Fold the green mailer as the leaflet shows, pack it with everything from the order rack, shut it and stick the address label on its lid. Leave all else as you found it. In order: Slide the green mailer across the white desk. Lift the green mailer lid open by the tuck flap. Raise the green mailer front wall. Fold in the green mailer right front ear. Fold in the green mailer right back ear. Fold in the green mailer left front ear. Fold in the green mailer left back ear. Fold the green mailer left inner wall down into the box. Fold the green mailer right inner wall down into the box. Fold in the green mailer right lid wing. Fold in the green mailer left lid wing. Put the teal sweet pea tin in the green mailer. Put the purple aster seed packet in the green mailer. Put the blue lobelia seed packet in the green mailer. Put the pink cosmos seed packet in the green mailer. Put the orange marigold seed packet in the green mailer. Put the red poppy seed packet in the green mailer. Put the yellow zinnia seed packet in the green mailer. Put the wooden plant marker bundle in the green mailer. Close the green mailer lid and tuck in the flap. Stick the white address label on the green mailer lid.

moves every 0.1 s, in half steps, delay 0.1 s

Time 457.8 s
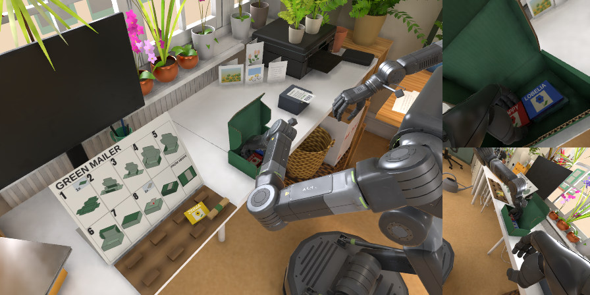C544 R615680476484599497403484485031t515524624i521570626m504570625r487571622l472572609e717606489 L528709454500600500575500433049t515487625i521424625m504423625r488423622l472428609e525661361

Lt500502500i500498500m500497500r500497500l500497500
Lt500502500i500497500m500497500r500497500l500496500
Lt500503500i500495500m500495500r500495500l500492500
Lt500501500l501492500
Li500497500
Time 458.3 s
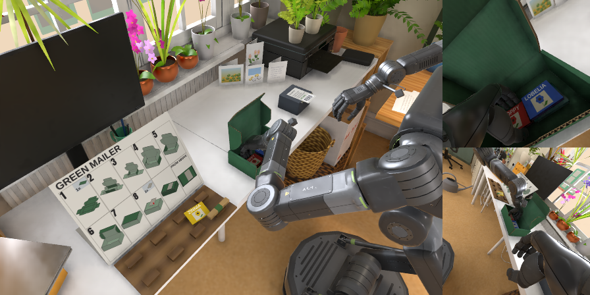C544 R614680476484599497403484485031t515524624i521570626m504570625r487571622l472572609e717606489 L528709454500600500575500433057t514490625i521419625m504418625r488418622l472419609e525661361

Ll500495500
Lt501502500i500497500m500497500r500497500
L500496498i500497500l500498500
L499486496l500498500
L499470496l500498500
L501450496
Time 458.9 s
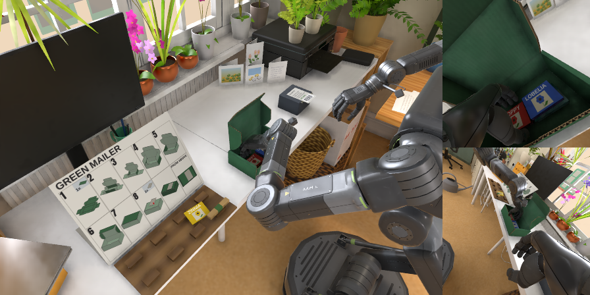C544 R614680476484599497403484485031t515524624i521570626m504570625r487571622l472572609e717606489 L528708454500600500575500433062t515492625i521415625m504414625r487414622l472413609e525661361

L507430491
L516420475t500502500i500498500m500498500r500498500l500498500e481472493
L528426447
L523446421r500498500
L496472405
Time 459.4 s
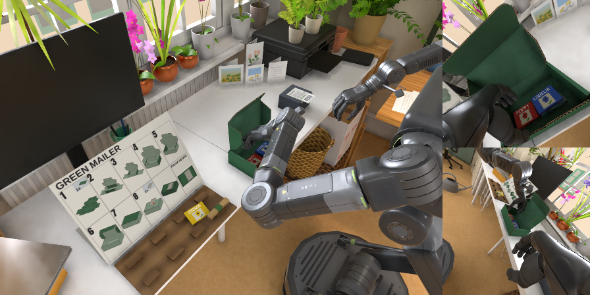C544 R615680477484599497403483485031t515524624i521570626m504570625r487571622l472572609e717605489 L532691445500600500574500433066t515493625i521413625m504413625r487412622l472410609e521656356

L465488400500498498500
L443498400e481470386
L431498404
L428498409502502502500
L423500413505506503500
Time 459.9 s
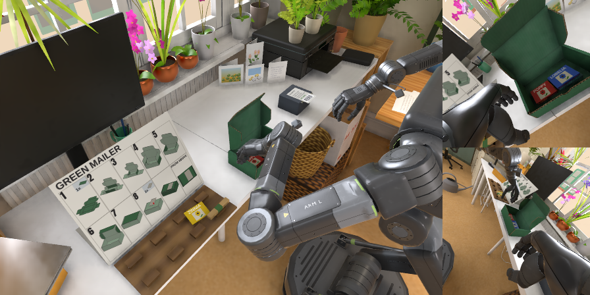C544 R614679476484599497403483485031t515524624i521570626m504570625r487571622l472572609e717605489 L520690423500600501575501434066t515494625i521413625m504413625r487412622l472410609e517649330

L414504423507510507500
L406506432508514509500
L401508439510516509500
L397510440510516509500
L399514440510514509500
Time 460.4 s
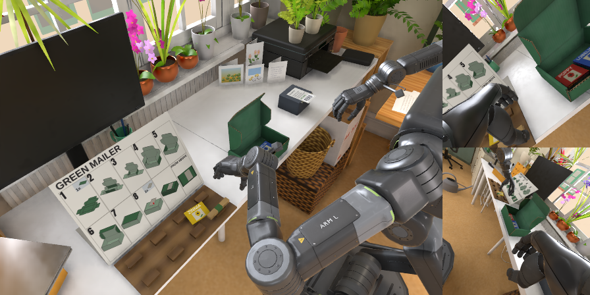C544 R614679476484599498403484485031t515524624i521570626m504570625r487571622l472572609e717605489 L498691407494600508567510426066t515494625i521413625m504413625r487412622l472410609e521637306

L405518441507512507500
L413526439
L424530446
L440532453
L455528463e501488494
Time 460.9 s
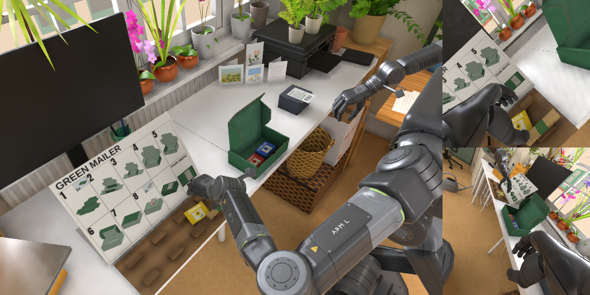C544 R614679476484599498403484485031t515524624i521570626m504570625r487571622l472572609e717605489 L479696394492599511562514423066t515494625i521413625m504413625r487412622l472410609e523631299

L466524469
L474516480
L488508490
L495502497
hold
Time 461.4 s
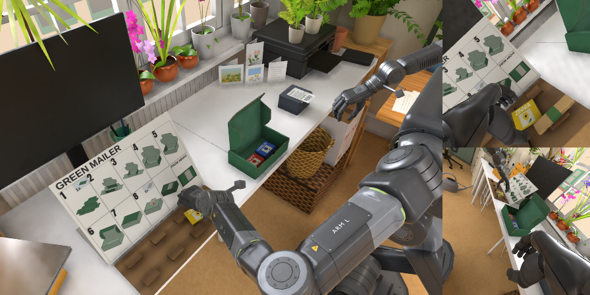C544 R614679476484599498403484485031t515524624i521570626m504570625r487571622l472572609e717605489 L473701389492599511562514423066t515494625i521413625m504413625r487412622l472410609e523629298

hold
hold
hold
L502500502
L503500504
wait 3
L500500500498514502500t500502500i500498500m500499500r500499500l500499500
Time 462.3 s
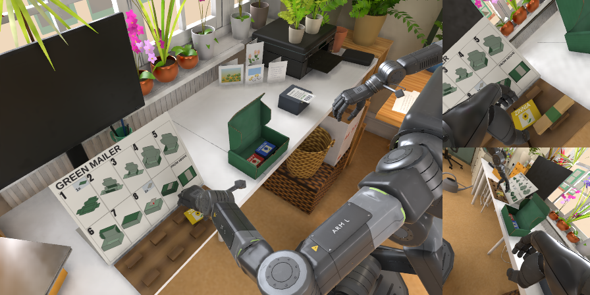C544 R614679476484599498403484485031t515524624i521570626m504570625r487571622l472572609e717605489 L473701389492599511562514423066t515494625i521413625m504413625r487412622l472410609e523630298

L502500502497530505500t500503500i500497500m500498500r500498500l500498499
L502500500495540509500r500498500
L502498502495540509500t500502500i500498500m500497500r500497500l500497499
L500498500495540509500
L500498502495540507500t500502500i500498500m500497500r500498500l499495498
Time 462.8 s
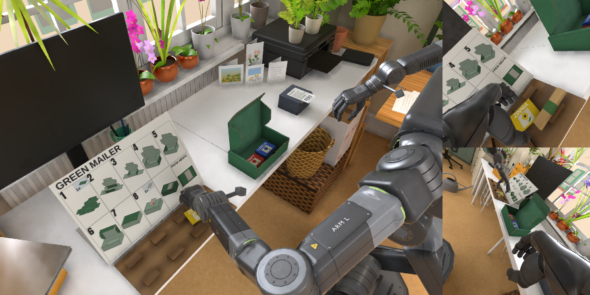C544 R614679476484599498403484485031t515524624i521570626m504570625r487571622l472572609e717605489 L474701389490599511544514411071t515496625i521410625m504410625r487410622l473411609e523628298

L500500502495542507500
L502500502495542507500t500503500i500498500m501498500r500498500l500497499
L502500502497542509500
L502500502497540509500t500502500i500498500m500498500r500498500l500496498
L502500500495540509500
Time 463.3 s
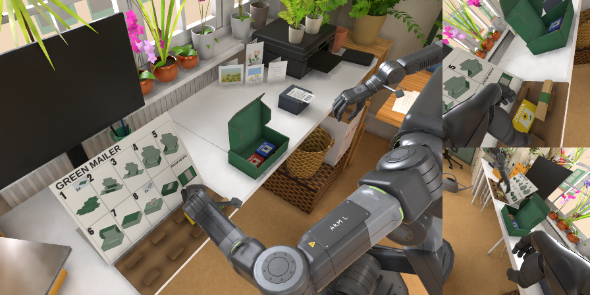C544 R614679476484599498403484485031t515524624i521570626m504570625r487571622l472572609e717605489 L474701390487599511511512401078t515500625i521407625m504407625r487407622l473406608e522629300

L502498500495540509500t500502500i500497500m500498500r500498500l500498499
L502498502495542507500i500498500
L500500502495540507500t500502500i500498500m500498500r500497500l499495498
L500500502495540507500
L500500500495540509500t500502500i500498500m500498500r500498500l499496498
